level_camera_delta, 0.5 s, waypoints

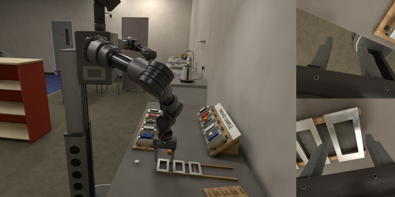R 91 572 854, 0 100 -1, -99 0 12, 68. L 15 413 1674, 0 100 0, 5 0 -100, 45. Base. Camera 619, 1 29 96, 100 -2 0

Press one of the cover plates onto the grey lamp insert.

R500524501 L500500500500500500500 B500500500
